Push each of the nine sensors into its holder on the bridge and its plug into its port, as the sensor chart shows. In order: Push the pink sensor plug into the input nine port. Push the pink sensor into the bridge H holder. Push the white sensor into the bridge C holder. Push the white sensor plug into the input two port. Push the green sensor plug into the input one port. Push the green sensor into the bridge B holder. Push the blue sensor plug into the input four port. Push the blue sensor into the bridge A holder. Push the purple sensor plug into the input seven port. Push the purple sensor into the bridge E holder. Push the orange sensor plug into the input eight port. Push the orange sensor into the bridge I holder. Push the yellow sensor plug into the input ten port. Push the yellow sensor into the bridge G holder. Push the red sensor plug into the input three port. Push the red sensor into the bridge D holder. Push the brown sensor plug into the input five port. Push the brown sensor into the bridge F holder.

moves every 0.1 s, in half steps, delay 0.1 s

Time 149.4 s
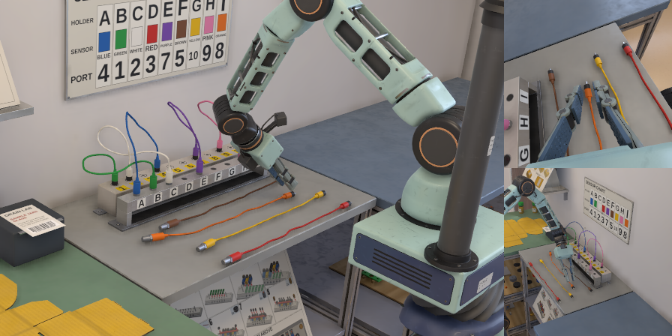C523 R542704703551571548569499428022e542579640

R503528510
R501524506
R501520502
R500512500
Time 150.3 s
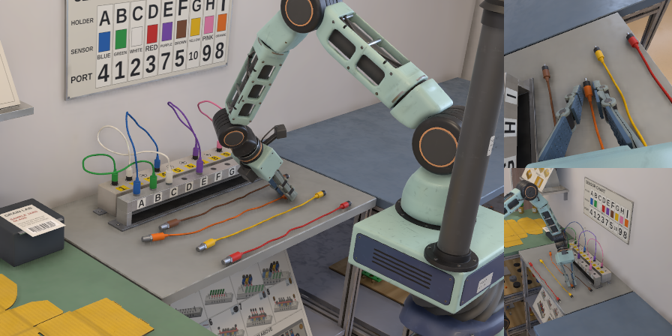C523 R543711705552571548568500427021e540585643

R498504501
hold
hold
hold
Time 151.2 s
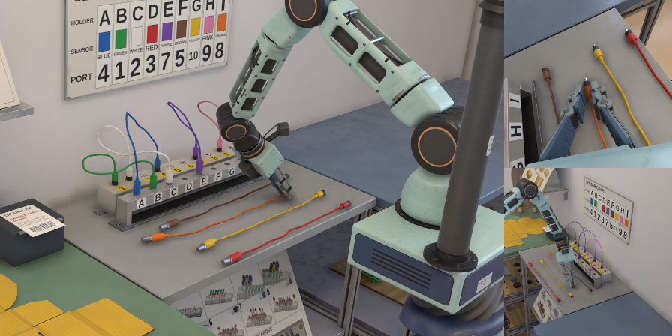C523 R542707706545578543560509420012e546578644

R490434503497540558500
R484432504497542561500
R479438502496542559500
R473442505496542559500
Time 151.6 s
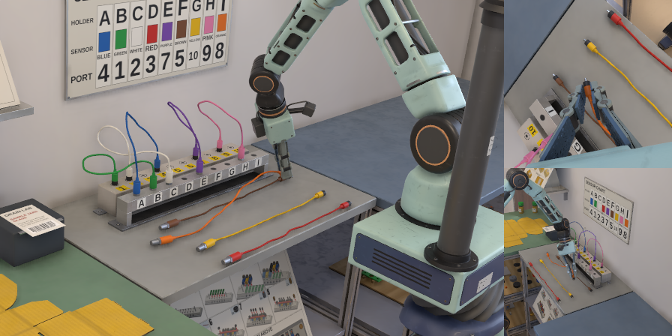C523 R540695706521592533529526408012e561564643

R469446505497540561500
R463448507497540561500
R458452507497540561500
R453458510497542561500
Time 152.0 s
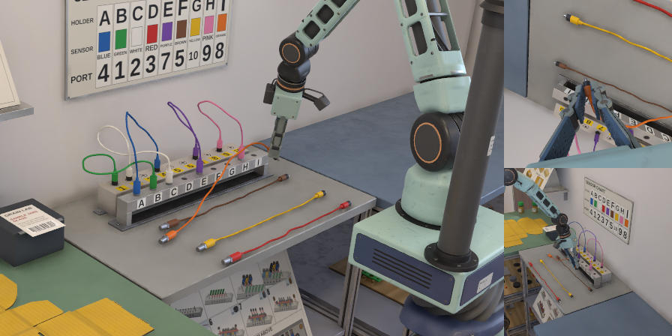C523 R531682707484594529481526405012e582553640

R449464511498542560500
R446472513499540562500
R443478517498538560500
R441484521498534551500
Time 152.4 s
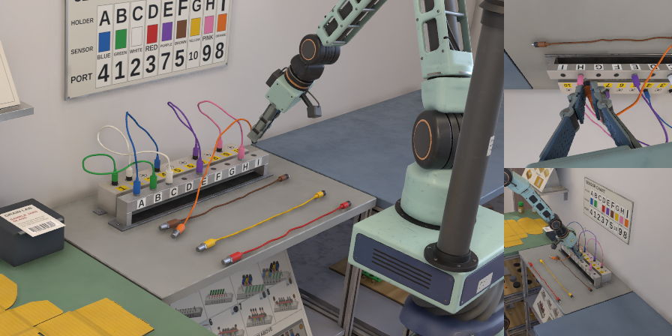C523 R520675710454580539445508417012e594552644

R437494523498526542500
R437506527499514523500
R440516532
R445528532
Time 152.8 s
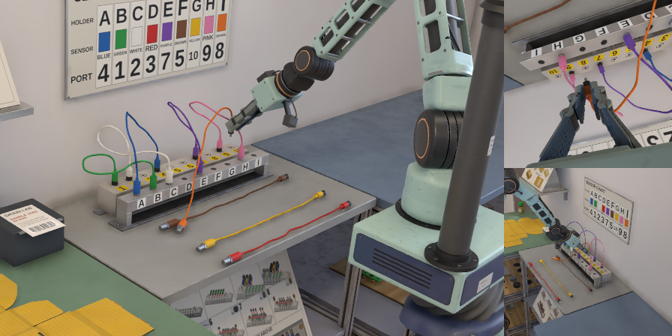C523 R508675716445571544434496425012e593557651

R453536535
R464542535501500502500
R470546532
R479540525
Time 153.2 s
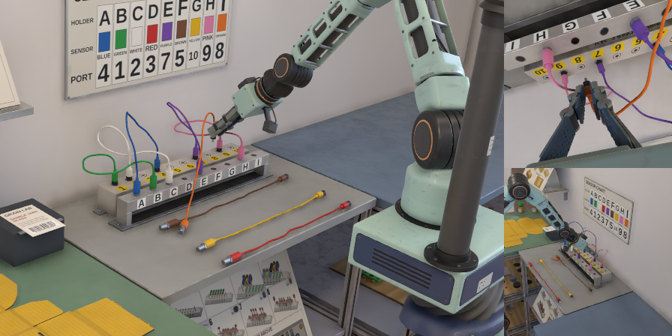C523 R499684723445571544434496425012e584565659

R489528517
R496512509
hold
hold
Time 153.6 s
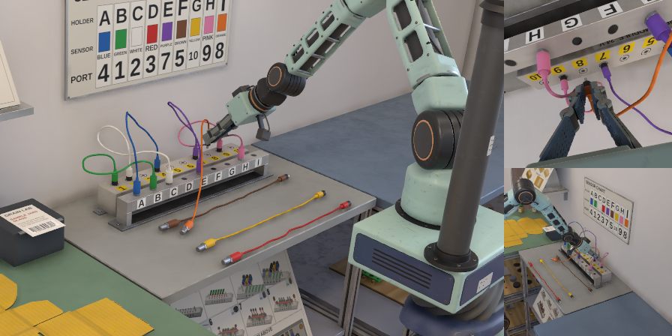C523 R496689726445571544434496425012e581571664

hold
hold
R500502500
hold
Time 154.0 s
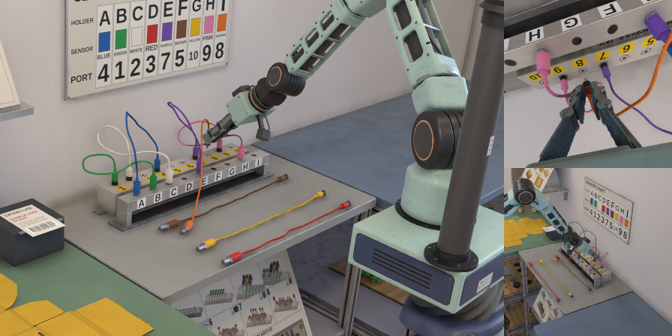C523 R496689726445571544434496425012e581571664

R500500500
hold
hold
hold
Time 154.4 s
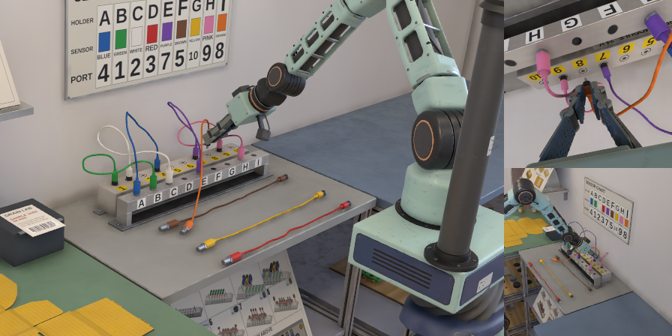C523 R496689726445571544434496425012e581571664

hold
R502508499502500499500
R504516498
R503518496
R502516499
R500514500
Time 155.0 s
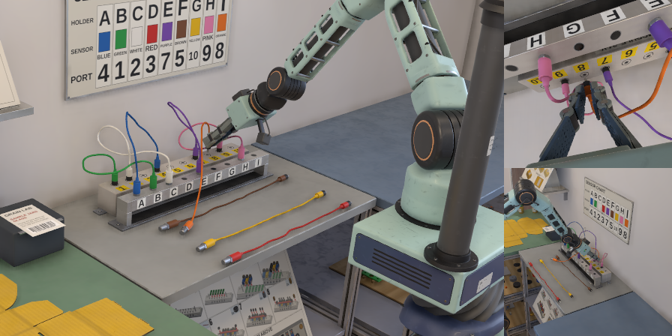C523 R497691726445571545434497425012e580573665

R500512500
R500512500
R502516499
R502520499
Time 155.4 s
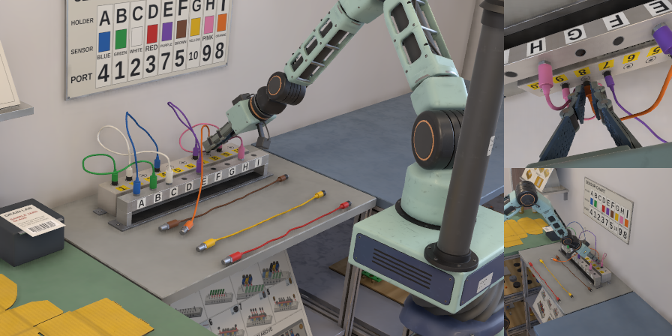C523 R497693726445570545434497425012e580574666

R504524498499500498500
R503528496
R502532499
R502528499
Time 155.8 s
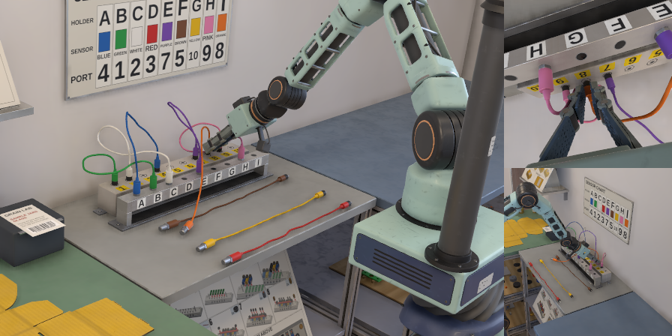C523 R497695726444569546434497425012e580576667

R503522496
R503514496
R501506497
R501500497
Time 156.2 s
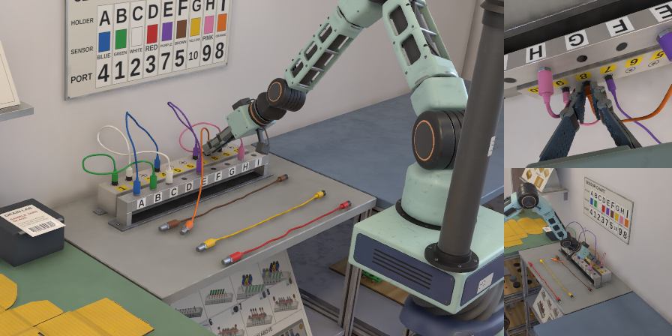C523 R496695726444569546434497425012e580576667

R501496497
R501494497
hold
hold
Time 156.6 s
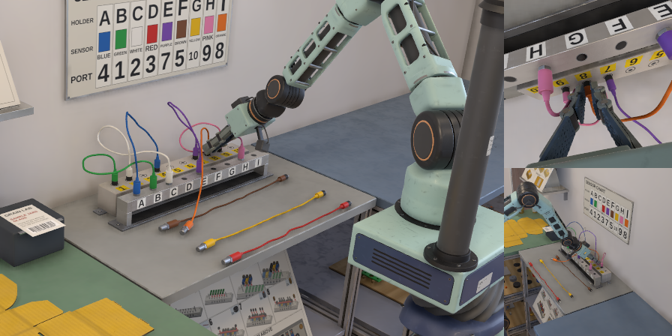C523 R496695726445571545434497425012e579575666

R502498499
hold
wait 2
R500500500
hold
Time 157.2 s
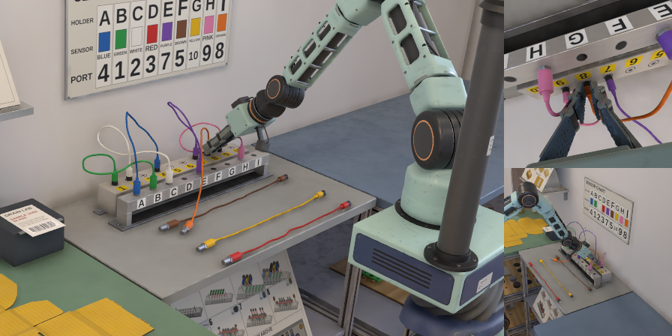C523 R496695726445570545434497425012e579575666

hold
hold
R500500500500500500511
hold
hold
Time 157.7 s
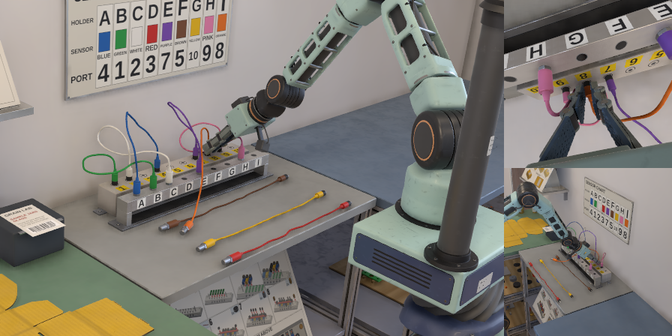C523 R496695726445570545434497425013e579575666

hold
R500496500
R502482499
R504468495
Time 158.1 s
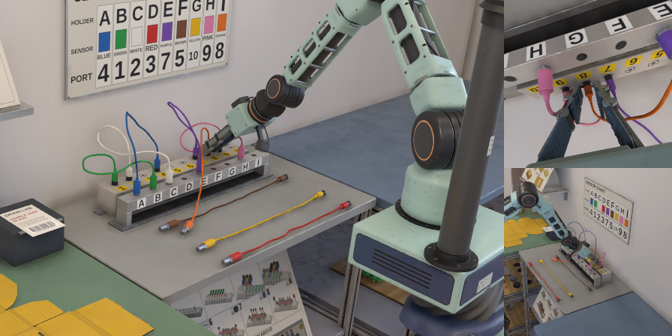C523 R496695726445570545434497425023e579575666

R512452489
R522442481
R537432468
R549426460
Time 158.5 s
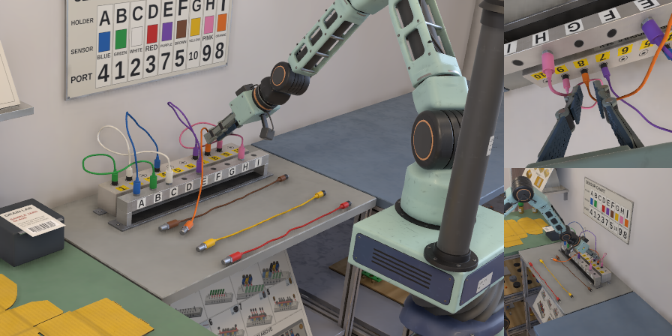C523 R500683723445570545434497425023e585564658

R557424453
R553432455
R533460473
hold
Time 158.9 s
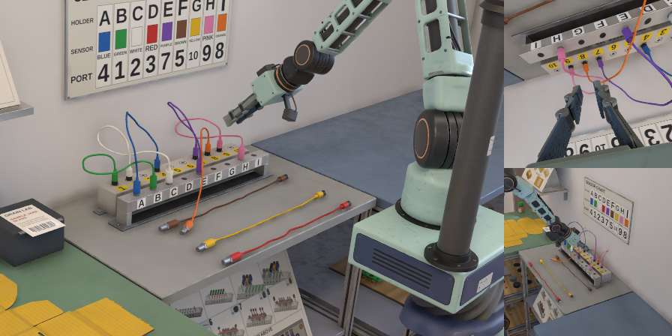C523 R511668714445570546434497425023e596553645

hold
hold
hold
hold
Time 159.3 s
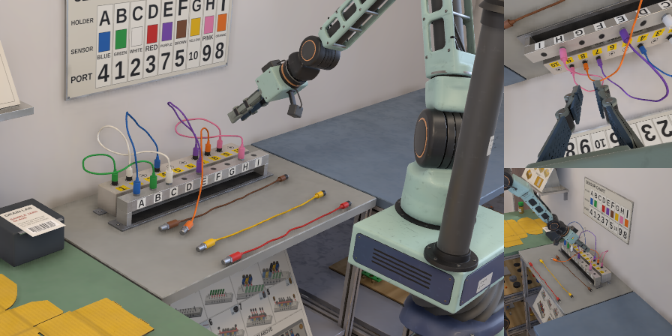C523 R512668713445570545434497425023e596553646

hold
R500498500
hold
hold
R501498497497502499507
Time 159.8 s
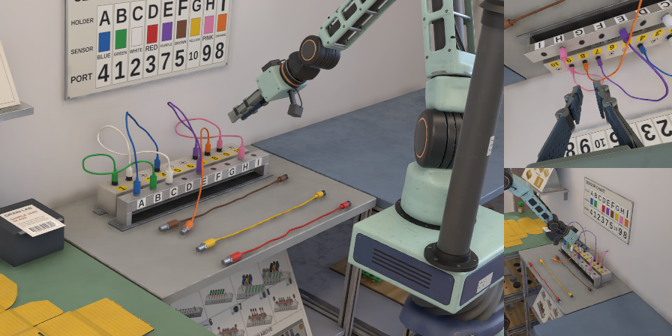C523 R512668713445570545434497425023e597553646

R505494479486510496500
R508492457475518491500
R499500439467524490500
R486510432465526489500
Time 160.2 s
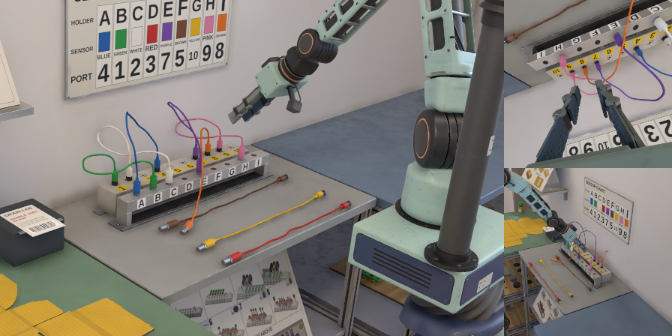C523 R513667709451577541429492430030e593550639

R478518430462526489500e437496455
R473524428461528487500e442504472
R471530429460530485500
R466534429458528486500
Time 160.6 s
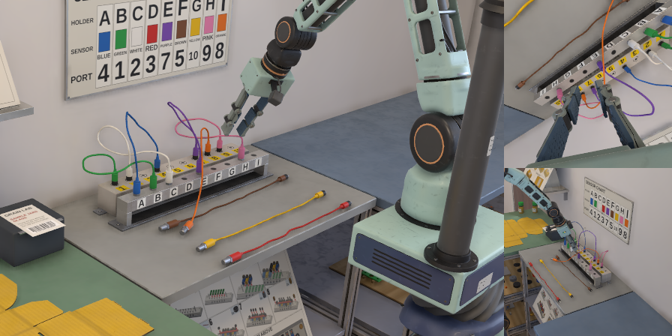C523 R508671692467591524414481453030e577549629

R464538433458528486500
R466540437458528486500
R464544438458530489500
R463546440458530489500
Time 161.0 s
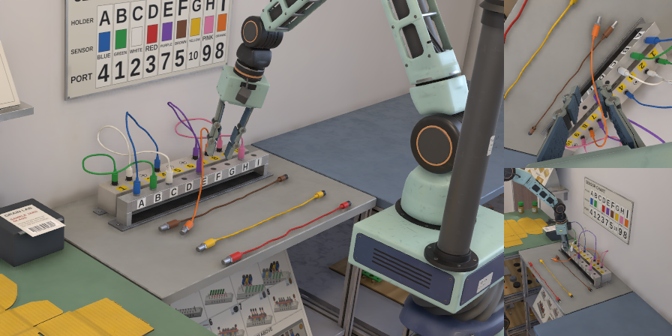C523 R501678679479598503405480476030e568554632

R464548442459528488500
R463552445459528488500
R466556450458530489500
R472560461459528488500
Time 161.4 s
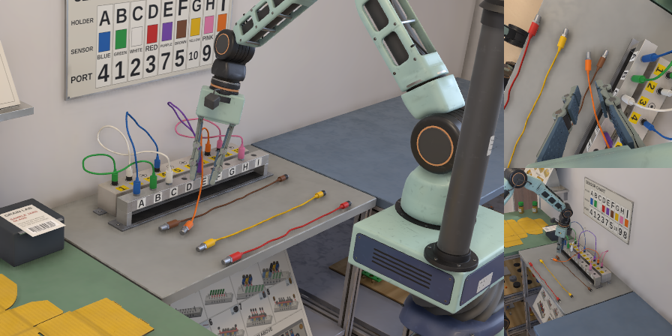C523 R494689666486596477401487504030e557565640

R480554472465524489500
R488544486471520493500
R496524497482514496500
R500508500493506499500
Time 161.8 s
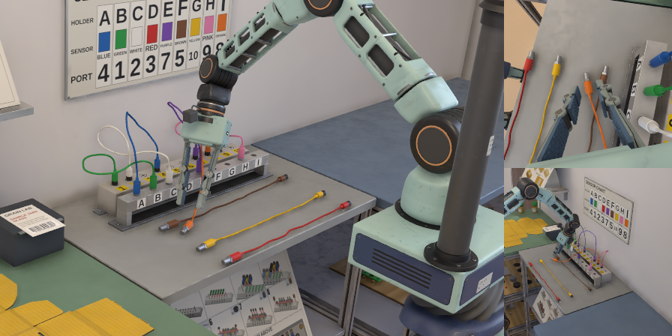C523 R489701660488587453403501526030e549582652

hold
hold
R502516495501500502492
R502530487501502502500
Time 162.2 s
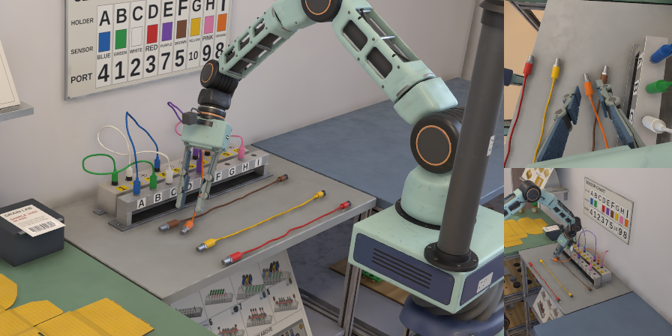C523 R489701659487586451404501527030e549582652

R502532487
R501526493501502502500
R500522496
R502518499
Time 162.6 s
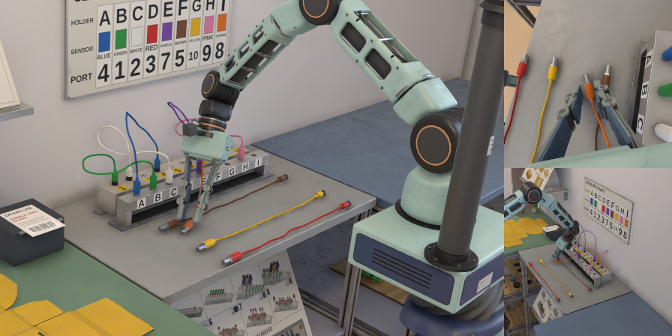C523 R489708657485586452404500529022e548584653

R500514500
R500508500
R500504500
hold
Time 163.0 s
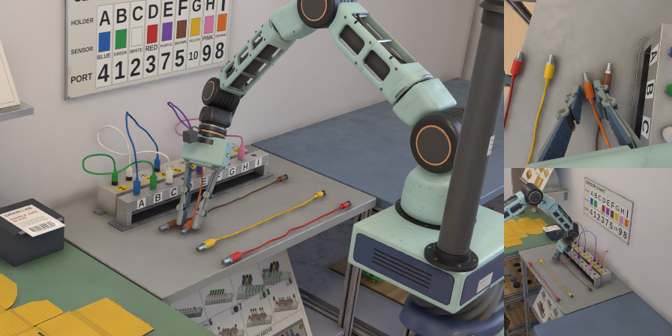C523 R489711657485586452404499529022e548586654

hold
R500500500500500500477
hold
hold
hold
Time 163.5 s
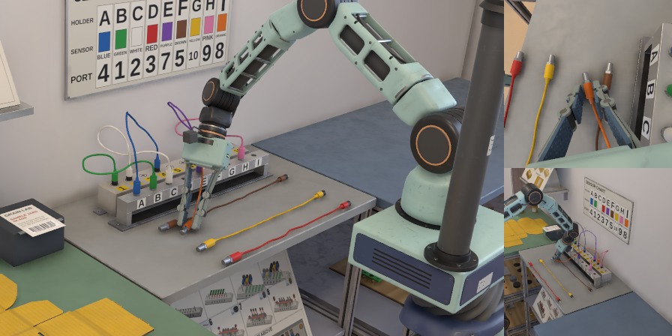C523 R489711657485586452404499529015e548586654

hold
hold
hold
hold
R507478505515492503500
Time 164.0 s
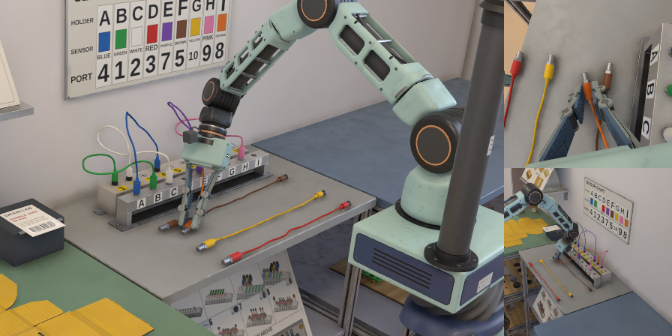C523 R489711657485586452404499529014e548586654

R517452511530484509500
R530436522540478510500
R539436534541476509500
R543440545542476511500
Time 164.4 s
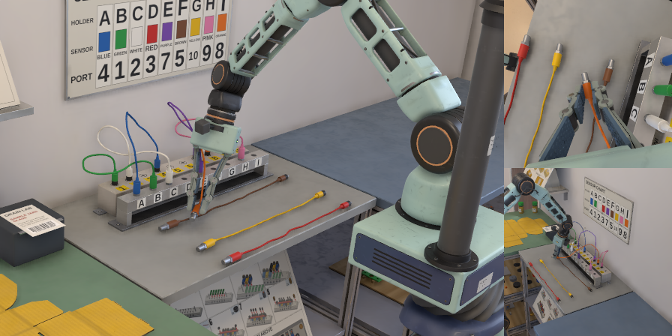C523 R495699662483595475402486512014e555568643

R545448550544476510500
R547454557544474510500
R547458561544474510500
R547464566544476510500
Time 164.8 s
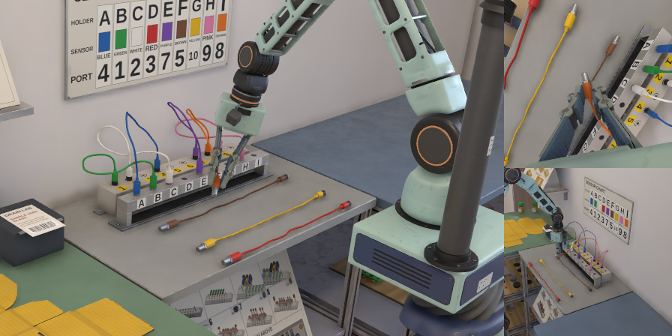C523 R504689672477597500403477490014e564557635

R546470568542476511500
R545474571542476511500
R544478574545476512500
R545484576545476512500
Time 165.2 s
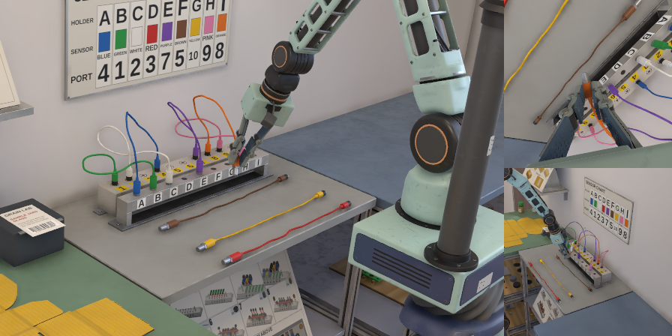C523 R515682690465589529411477461014e579550633

R545486578545476512500
R539490581542476511500
R536494583542476511500e550526564
R530500586543476513500
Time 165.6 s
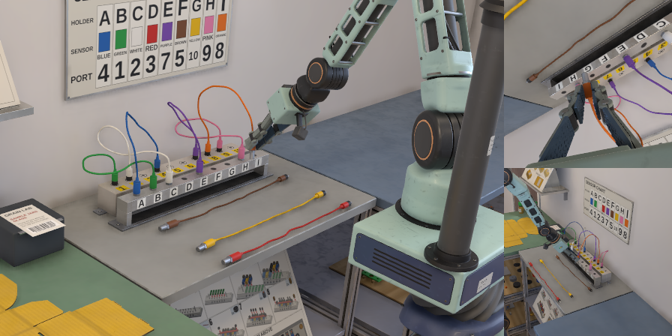C523 R524680707450572548422487439014e592553645

R525508584542476514500
R513518584538480511500
R503526578530484509500
R493528558516492505500
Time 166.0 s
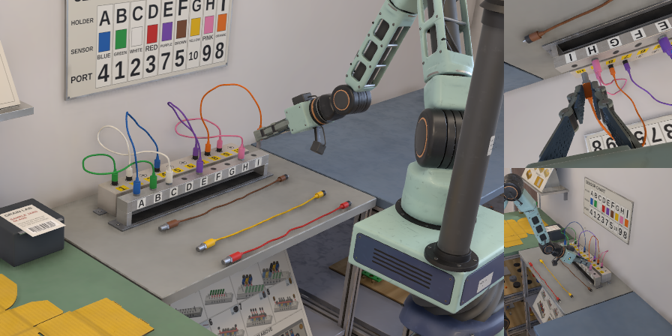C523 R527682723437554556432498426014e598562658

R488524536505498502500
R490512515
R496504505
hold
